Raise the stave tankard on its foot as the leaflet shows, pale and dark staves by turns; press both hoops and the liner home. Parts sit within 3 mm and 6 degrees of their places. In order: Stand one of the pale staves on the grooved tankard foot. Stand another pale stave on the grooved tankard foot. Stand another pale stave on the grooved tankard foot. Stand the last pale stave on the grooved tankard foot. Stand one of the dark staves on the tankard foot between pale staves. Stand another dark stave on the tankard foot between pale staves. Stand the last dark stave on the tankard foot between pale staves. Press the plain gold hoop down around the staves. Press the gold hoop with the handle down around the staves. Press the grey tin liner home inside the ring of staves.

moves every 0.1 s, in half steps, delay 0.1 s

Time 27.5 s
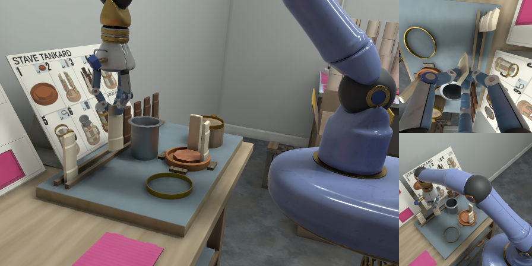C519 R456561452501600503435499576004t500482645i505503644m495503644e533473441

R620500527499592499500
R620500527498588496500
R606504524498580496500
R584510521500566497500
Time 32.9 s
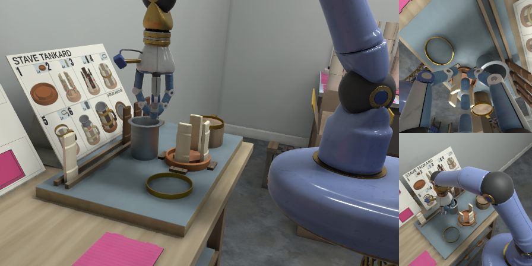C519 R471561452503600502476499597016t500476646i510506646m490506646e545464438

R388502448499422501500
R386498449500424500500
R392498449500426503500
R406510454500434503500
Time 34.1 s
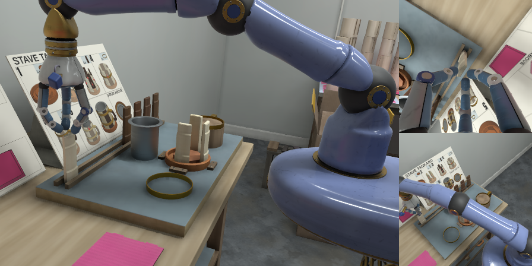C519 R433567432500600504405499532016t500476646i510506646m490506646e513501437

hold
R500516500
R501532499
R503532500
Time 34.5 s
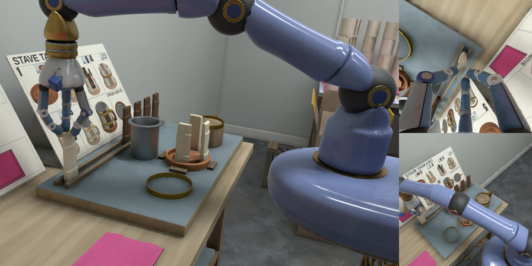C519 R433570432500600504405499532016t500476646i510506646m490506646e513501437

R503520500
hold
R500502500
hold
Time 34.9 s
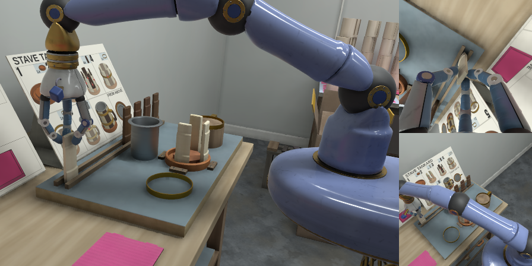C519 R433573432500600504405499532016t500476646i510506646m490506646e513501436

hold
Rt500502500i500499500
Rt500508500
R499500501t500511500
R499498501i500501500
R500490500t500504497i491495495m509494495
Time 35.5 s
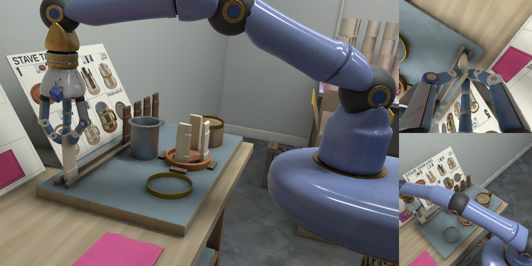C519 R433573432500600504405499532011t500483647i510506646m490507646e513501437

R503478500t500509493i482488488m518488488
R507448504500490500500t500515490i478485483m523485483
R516420509500474500500i481488486m519488485
R533398520500450500500t500517491i481489486m519489485
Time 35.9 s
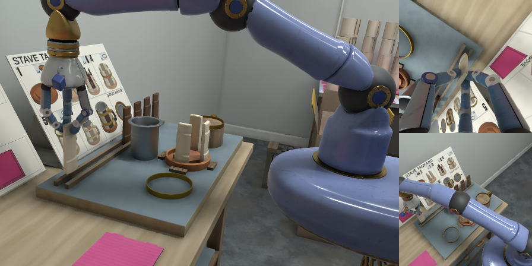C519 R434565433500600504404499527004t500482645i505503644m495503644e514499437

R549390526500428500500
R559398536501412499500
R564416543501402499500
R565448547501400499500
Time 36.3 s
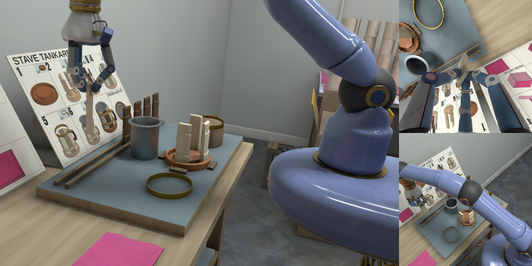C519 R445544440497600504404498472004t500482645i505503644m495503644e523483441

R568474547501400499500
R568490544501398499500m519489486
R564496543501400499500
R562498542501400499500
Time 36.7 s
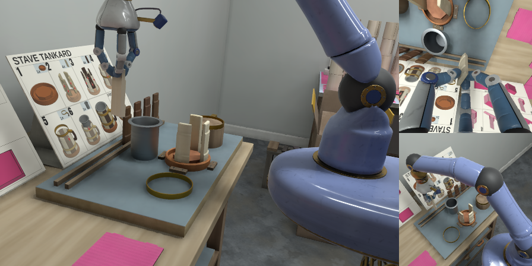C519 R460539451495600501448498415004t500482645i505503644m495503644e538470448

R561498543501400499500
R561496546501400499500
R560498550503400497500
R560498547503400497500
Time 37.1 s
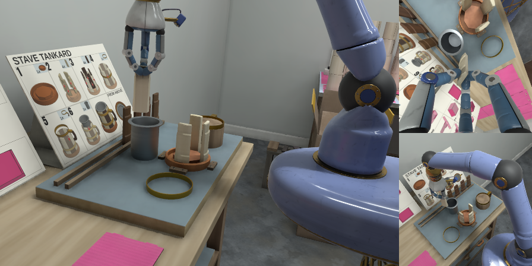C519 R472539463495600498519499402004t500482645i505503644m495503644e550462453

R561498543501402499500
R564510540501402499500
R561532540501408499500
R549564532501426499500
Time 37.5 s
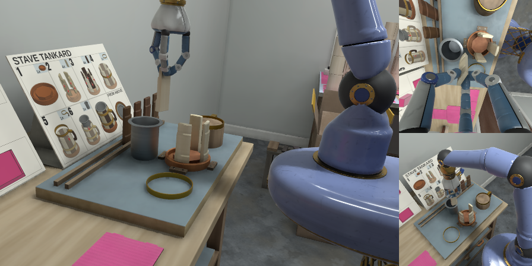C519 R483540472497600497579501439004t500482645i505503644m495503644e561458456

R535590524501448499500
R520598513500470500500
R509588505
R503560500501498501500
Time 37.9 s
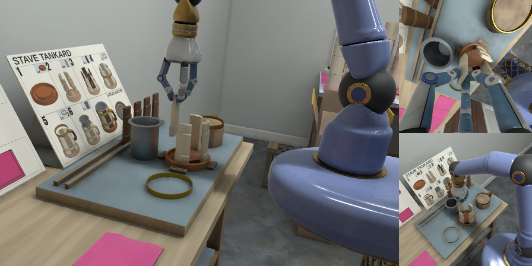C519 R489559477499600496595500468004t500482645i505503644m495503644e562458459

R500532500
R500516500
R500512500500500500500
R500510500
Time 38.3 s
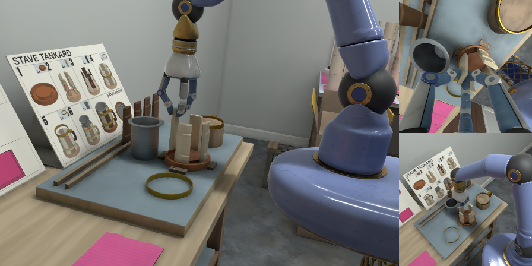C519 R489566477498600497595501469004t500482645i505503644m495503644e559460461

R501506501
hold
hold
R500500500
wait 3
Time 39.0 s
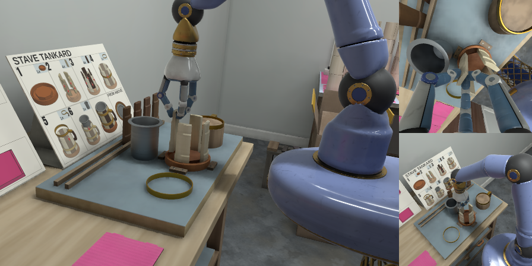C519 R489567477498600497595501469004t500482645i505503644m495503644e559460462

hold
R501500499
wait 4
R500502500501502501500
R500506500
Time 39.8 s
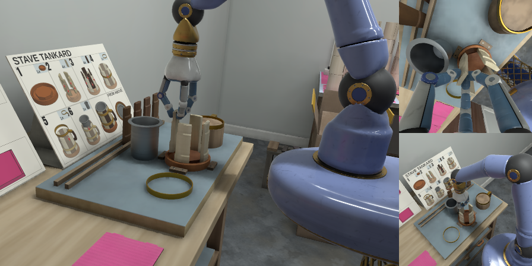C519 R489567476498600497595501469004t500482645i505503644m495503644e559460461

R500510500501502501500
R500510500
R500510500
R500510500
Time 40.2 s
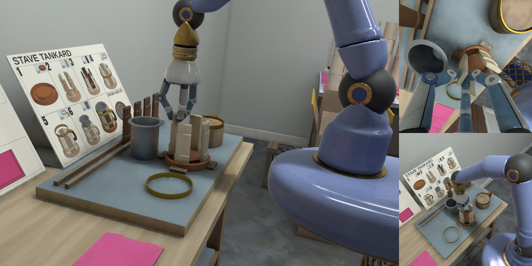C519 R489569476497600498595502467004t500482645i505503644m495503644e558460461

R500510500
R500508500
R501506501
hold
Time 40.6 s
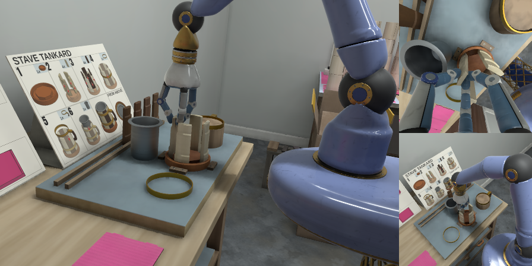C519 R489571477497600498595502467004t500482645i505503644m495503644e557461462

R500502500
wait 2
Rt500497499i501500501m500500501
Rt500492500i505503503m495502503
Rt500490500
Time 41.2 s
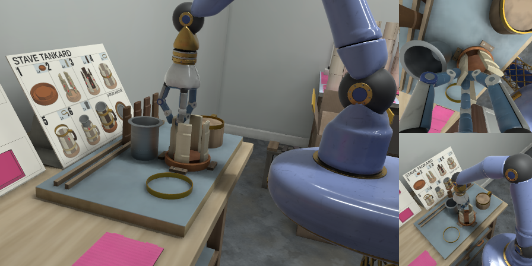C519 R489572477497600498595502467007t500480645i506504645m494504645e557461462

hold
Rt500500501
Rt500503501
hold
